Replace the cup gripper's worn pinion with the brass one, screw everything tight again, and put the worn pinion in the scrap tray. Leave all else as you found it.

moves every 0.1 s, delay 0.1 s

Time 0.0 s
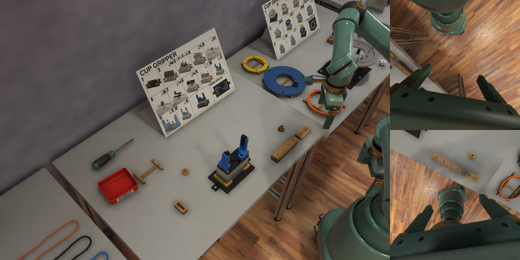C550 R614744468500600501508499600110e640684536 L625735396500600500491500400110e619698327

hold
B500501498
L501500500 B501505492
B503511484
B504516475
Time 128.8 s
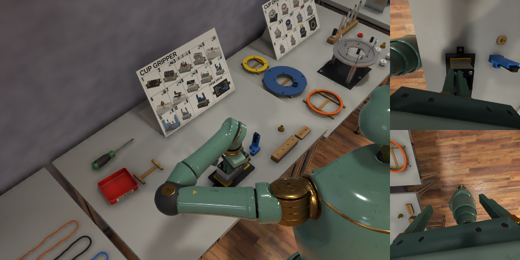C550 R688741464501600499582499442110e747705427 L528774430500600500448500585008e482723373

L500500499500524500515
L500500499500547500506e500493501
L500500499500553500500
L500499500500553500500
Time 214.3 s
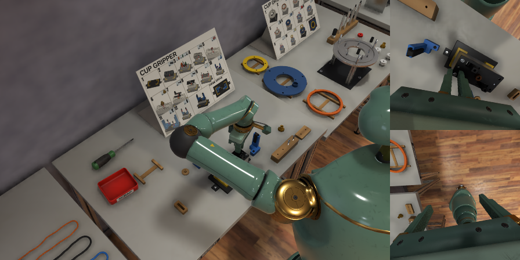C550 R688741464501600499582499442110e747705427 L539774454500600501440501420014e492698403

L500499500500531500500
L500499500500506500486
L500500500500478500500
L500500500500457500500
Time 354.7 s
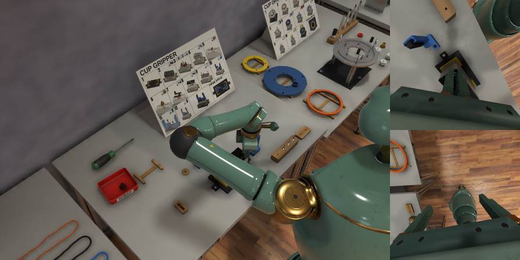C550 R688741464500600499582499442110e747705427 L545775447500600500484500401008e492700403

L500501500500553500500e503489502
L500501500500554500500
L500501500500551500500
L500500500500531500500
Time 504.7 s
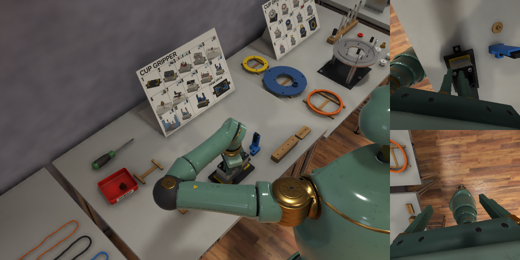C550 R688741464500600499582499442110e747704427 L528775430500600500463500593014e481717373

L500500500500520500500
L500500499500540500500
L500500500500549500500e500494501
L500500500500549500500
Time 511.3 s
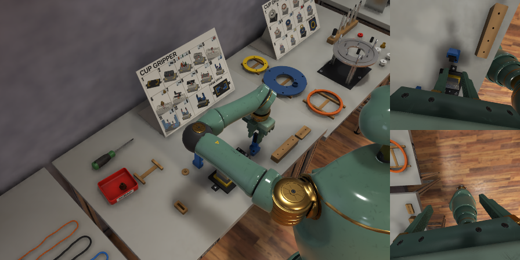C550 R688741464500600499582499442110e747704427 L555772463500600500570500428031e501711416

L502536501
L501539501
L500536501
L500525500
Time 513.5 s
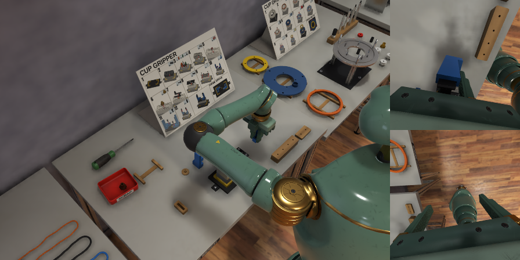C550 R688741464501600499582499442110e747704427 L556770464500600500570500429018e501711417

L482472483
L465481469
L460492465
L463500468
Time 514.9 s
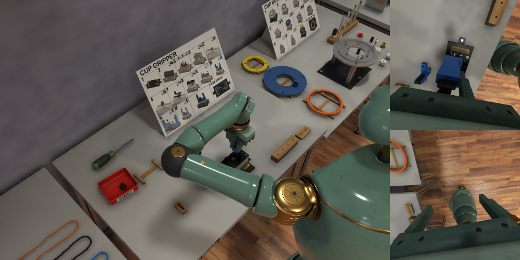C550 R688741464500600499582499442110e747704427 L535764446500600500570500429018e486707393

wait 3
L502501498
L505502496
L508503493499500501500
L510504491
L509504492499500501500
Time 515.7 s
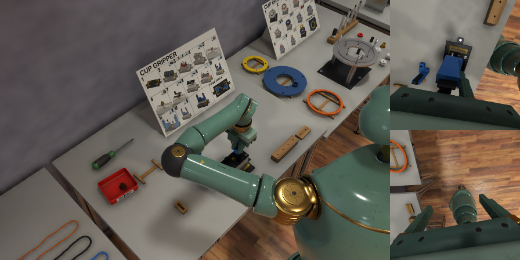C550 R688741464501600499582499442110e747704427 L537765444499600499570500429018e487707393

L507504494499500501500
hold
L501502499
L500503500
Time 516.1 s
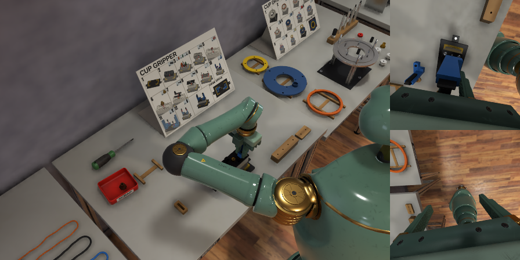C550 R688741464500600499582499442110e747704427 L540766442498600498570500429018e487708395

L500504500500499500500
L500502499500493500500
L500501499500488500500
L500500500500492500500
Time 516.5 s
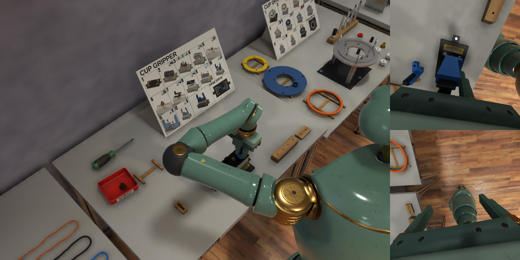C550 R688741464500600499582499442110e747704427 L540768442498600498574500432018e487709395

L500500500500499500500
L500500500500510500500
L499500500500520500500
L500500500500515500500
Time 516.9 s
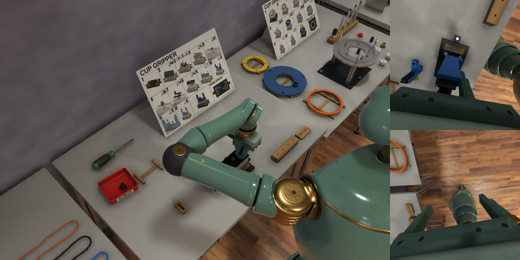C550 R688741464500600499582499442110e747704427 L540768442498600498573500432018e487709395

L500500499500503500500
L500500499500492500500
L500500499500484500500
L500500500500488500500
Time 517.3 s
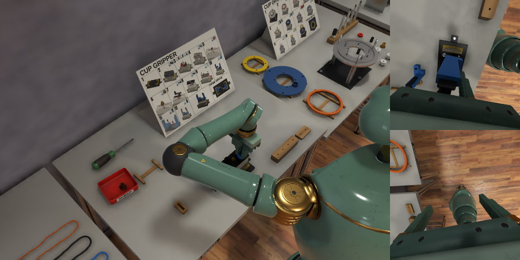C550 R688741464500600499582499442110e747704427 L539768442498600498568500427018e487709395

L500500500500497500500
L500500500500507500500
L500500501500514500500
L500500500500510500500
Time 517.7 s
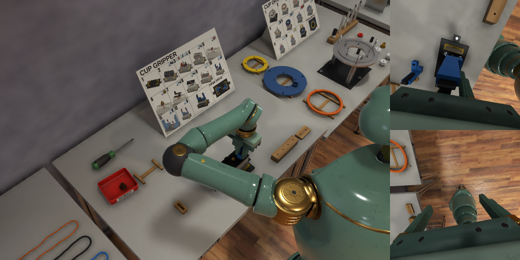C550 R688741464500600499582499442110e747704427 L539768442498600498572500431018e487709395

hold
L500499499501496500500
L500499499501492500500
L500501500501495499500
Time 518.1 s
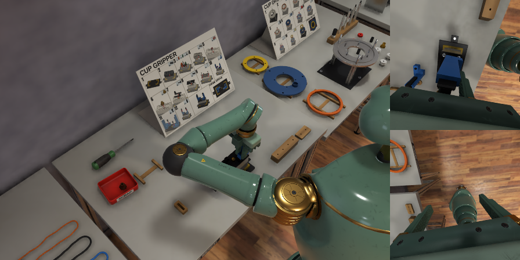C550 R688741464500600499582499442110e747704427 L539768442498600498568500426018e487709395

L500503500501500499500
L500501499501501499500
hold
hold
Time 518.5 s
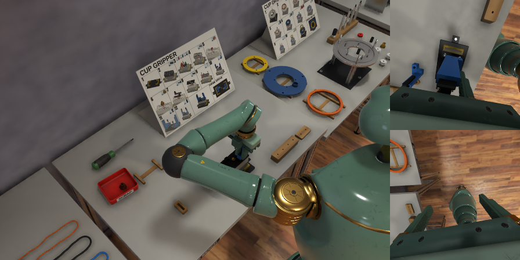C550 R688741464500600499582499442110e747704427 L539769442499600499570500429018e487710394

hold
L501502500
L501503500
L501504501
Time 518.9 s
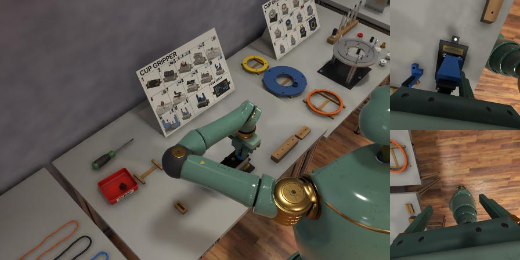C550 R688741464500600499582499442110e747704427 L540770442499600500570500429018e487710394

L501503501
L500502500
hold
hold
hold
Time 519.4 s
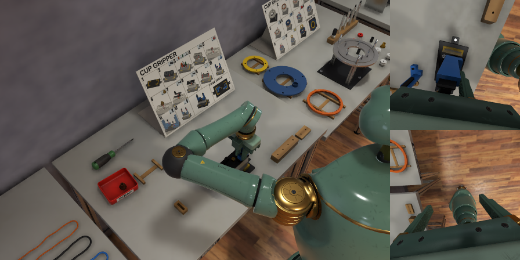C550 R688741464500600499582499442110e747704427 L540771442499600500570500429018e487710394

L500500500500500500515
L500500500500500500508
hold
L500500499
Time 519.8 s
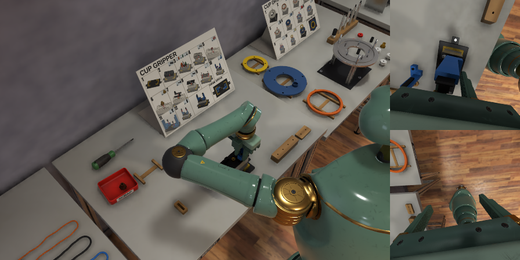C550 R688741464501600499582499442110e747705427 L540771442500600499570500429026e487710394

L500497499
L500492500
L500490500
L500493499
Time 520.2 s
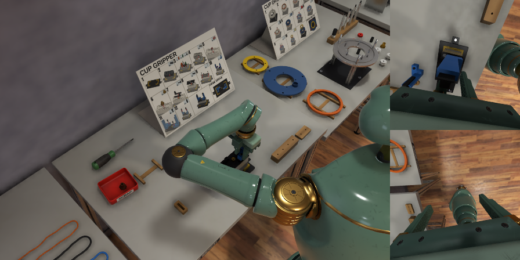C550 R688741464500600499582499442110e747704427 L540769442499600500570500429026e487710394

L500496500500488500500
L500498500501467500500
L501500500501454500500
L501500500500450500500
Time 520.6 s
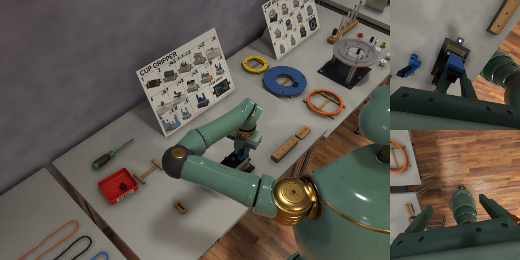C550 R688741464500600499582499442110e747704427 L540767442500600500590500455026e487710394

L500500501500451500500
L500500501500454500500
L501500500500466500500
L501500500500485500500
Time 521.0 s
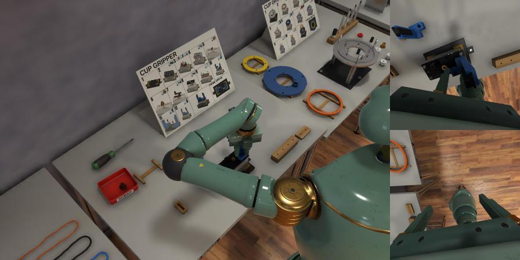C550 R688741464500600499582499442110e747704427 L541767443500600500597500525026e487714394

hold
hold
hold
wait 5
L499501499500500500490
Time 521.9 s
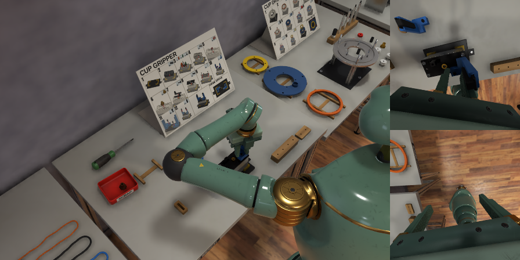C550 R688741464500600499582499442110e747704427 L541767443500600500595500532026e487714395

L499502499
L499502499
L500501499500503500485
L500500500500523500500
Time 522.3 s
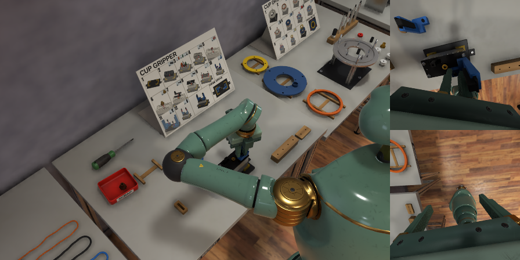C550 R688741464500600499582499442110e747704427 L540768443500600500595500531008e487715394

L501499500500544500500e500490501
L501499500500552500500
L500499500500553500500
L500499499500554500500
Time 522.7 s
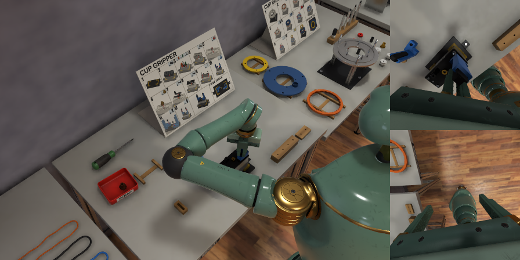C550 R688741464500600499582499442110e747705427 L540768443499600500595500468008e487712395

L500499499501551500500
L500499500500532500500
L500498500500506500514
L499498500500478500507
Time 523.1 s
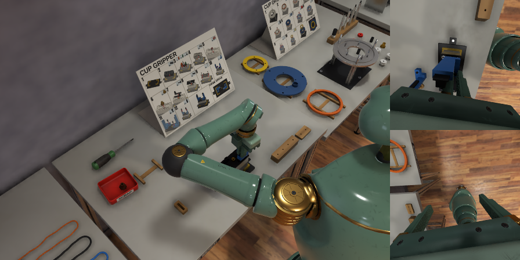C550 R688741464500600499582499442110e747705427 L540768443500600500561500421009e487709394

L500499499500456500500
L500500499500447500500
L500501500500446500500
L500501500500446500500
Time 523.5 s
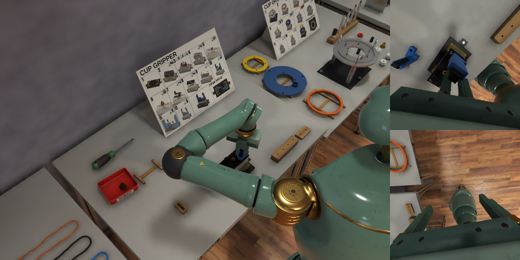C550 R688741464500600499582499442110e747705427 L540768443500600500597500474015e487711394

L500501500500450500500e500505500
L500500500500470500500
L500500499500494500485
L500500499500521500500
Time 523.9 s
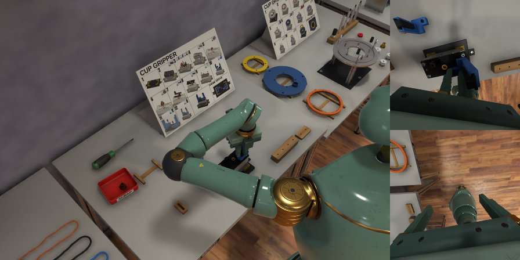C550 R688741464500600499582499442110e747705427 L540768443500600500595500531013e487714394

L500500500500544500500
L500500500500553500500
L500499500500554500500
L500500500500554500500
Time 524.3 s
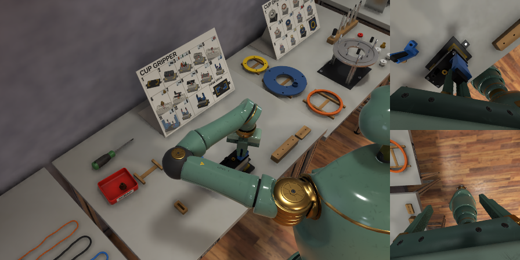C550 R688741464500600499582499442110e747705427 L540768443500600500594500467008e487712394

L500500500501550500500
L500499500501530500500
L499498500500506500514
L499498500500479500507
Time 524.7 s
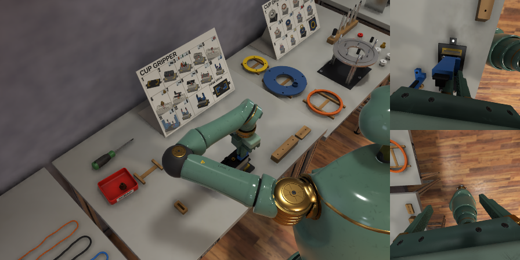C550 R688741464500600499582499442110e747705427 L540768443500600500561500421008e487709394

L500499500500457500500
L500500499500447500500
L500501499500446500500
L500501499500446500500e500505500
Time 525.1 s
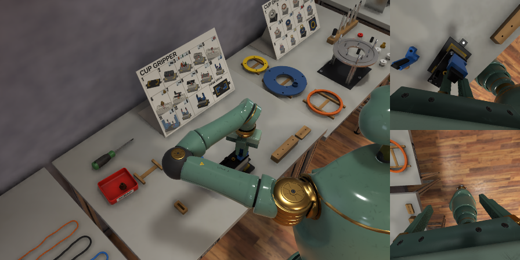C550 R688741464500600499582499442110e747705427 L540768443500600500597500474015e487711394

L500501499500450500500
L500500500500469500500
hold
hold
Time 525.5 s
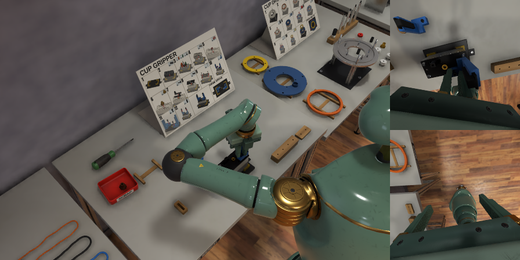C550 R688741464500600499582499442110e747705427 L540768443500600500595500532015e487714394

hold
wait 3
L500500499500523500485
L500500499500546500500
L500500500500553501500
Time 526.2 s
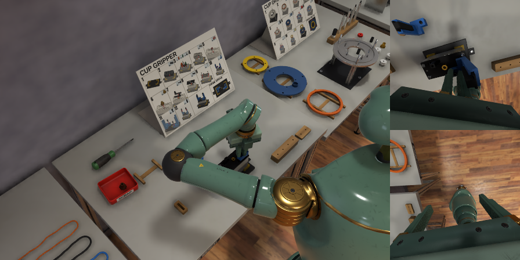C550 R688741464500600499582499442110e747705427 L540768443500600500598500518008e487713394

L500500500500554501500
L500500500500554500500
L500499500500550500500
L500499500500531500500
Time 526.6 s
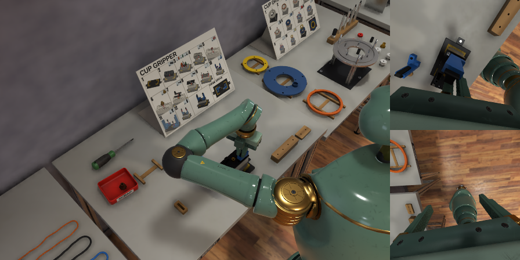C550 R688741464500600499582499442110e747705427 L540768443499600500580500440008e487710394

L500498500500506500515
L500498500500479500507
L500499500500457500500
L500500500500447500500
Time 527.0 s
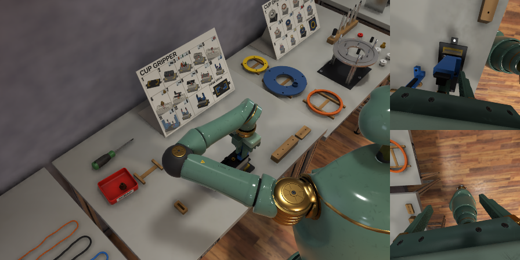C550 R688741464500600499582499442110e747705427 L540768443500600500571500430015e487710394

L500500499500446500500e500505500
L500500499500446500500
L500500500500450500500
L500501500500468500500
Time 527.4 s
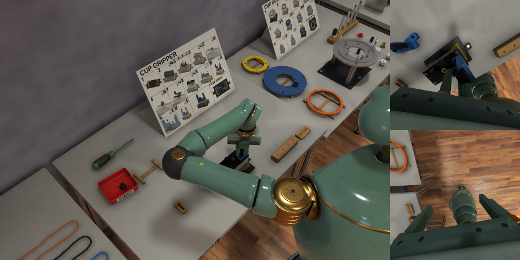C550 R688741464500600499582499442110e747705427 L540768443500600500600500504015e487712394

L500500500500493500485
L500500499500522500500
L500500499501544500500
L500500500501553500500
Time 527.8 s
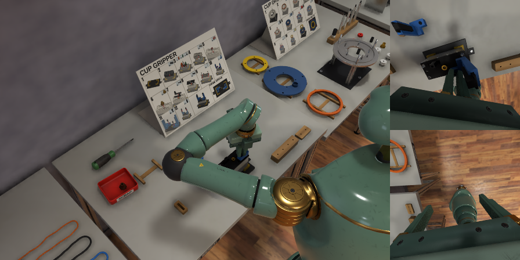C550 R688741464500600499582499442110e747705427 L540768443500600500598500518008e487713394

L500500500500554501500
L500500500500554501500
L500499500500550500500
L500499500500531500500
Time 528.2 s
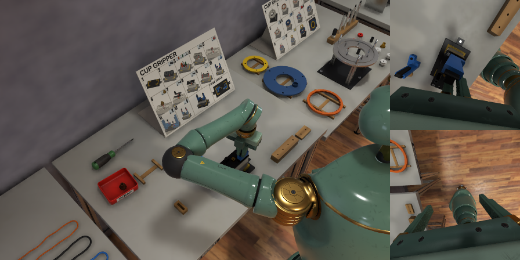C550 R688741464500600499582499442110e747705427 L540768443500600500580500440008e487710394

L500498500500507500515
L500498500500478500507
L500499499500456500500
L500500499500448500500e500504500
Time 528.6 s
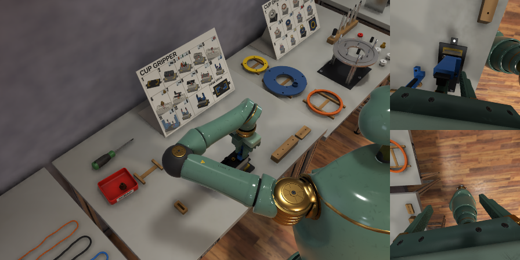C550 R688741464500600499582499442110e747705427 L540768443500600500572500430022e487710394

L500500499500447500500
L500500500500446500500
L500501500500449500500
L500501499500469500500
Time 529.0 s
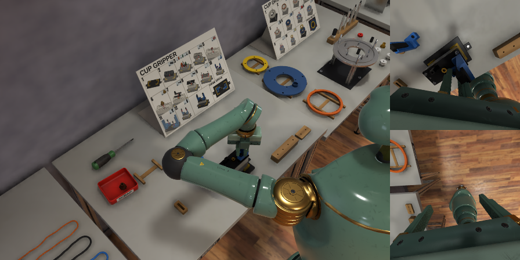C550 R688741464500600499582499442110e747705427 L541768443500600500600500505015e487712394

L500500499500493500485
L500500500500522501500
L500500500500544501500
L500500500500553500500
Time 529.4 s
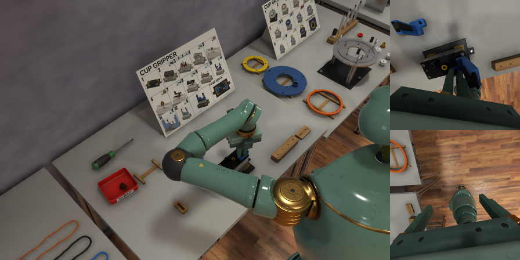C550 R688741464500600499582499442110e747705427 L541768443500600500598500518008e487713394

L500500500500554500500
L499500500500554500500
L499500500500550500500
L499499500500530500500
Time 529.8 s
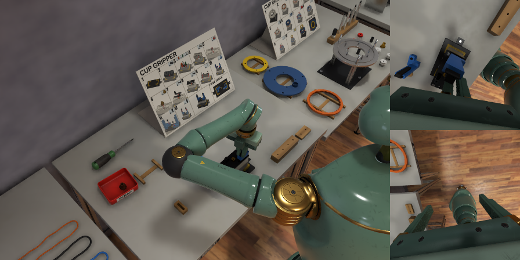C550 R688741464500600499582499442110e747705427 L540768443500600500579500439008e487710394

L499498500500506500514
L500498500500478500507
L500499500500456500500
L500500500500448500500
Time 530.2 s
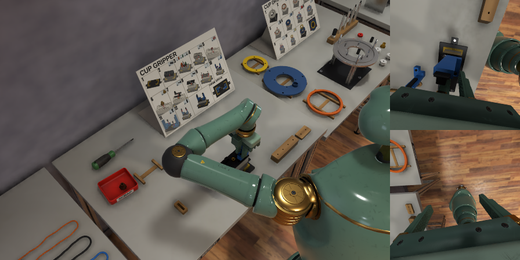C550 R688741464501600499582499442110e747705427 L540768443500600500572500431015e487710394

L500501499500447500500e501505501
L500501499500446500500
L500500499500450500500
L500500499500470501500
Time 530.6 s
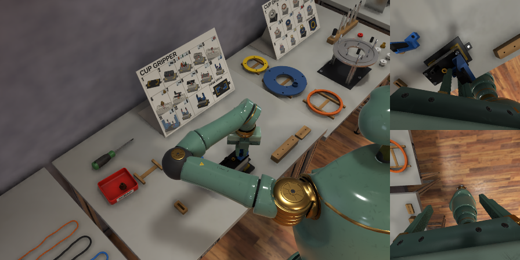C550 R688741464500600499582499442110e747705427 L540768443500600500600500505015e487713394

L500500500500490501500
hold
hold
hold
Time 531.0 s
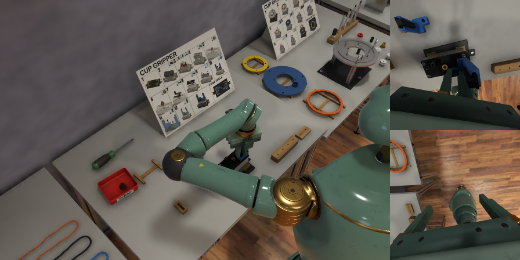C550 R688741464500600499582499442110e747705427 L540768443500600500595501532015e487714394

L501500499500523500485
L501500499500546500500
L500499499500553500500
L500499499500554499500
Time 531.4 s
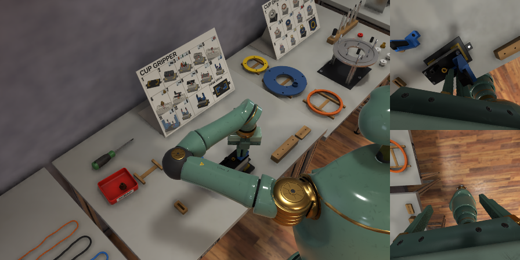C550 R688741464500600499582499442110e747705427 L540768443499600500599501487008e487712394

L500499500500554499500
L500499500500549500500
L500499500500531500500
L500498500500507500515
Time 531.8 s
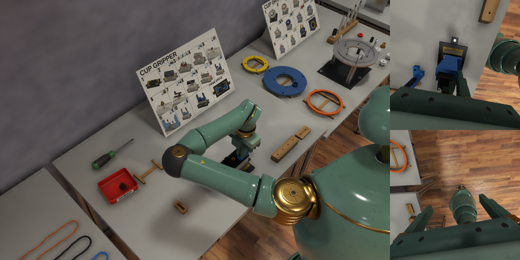C550 R688741464501600499582499442110e747705427 L540768443500600500564500423008e487709394

L500498500500478500507
L500499500500456500500
L500500500500448500500e500504500
L500501499500446500500
